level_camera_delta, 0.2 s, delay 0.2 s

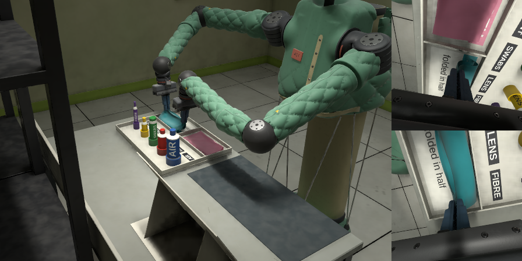R -134 797 1745, 9 98 -15, -83 0 -55, 3. L -47 800 1615, -9 98 15, -84 0 -54, 3. Base. Camera 871, 0 47 88, 100 -1 0

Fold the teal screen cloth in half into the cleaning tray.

R530533519500500500499 L529533520500500500499 B500500500
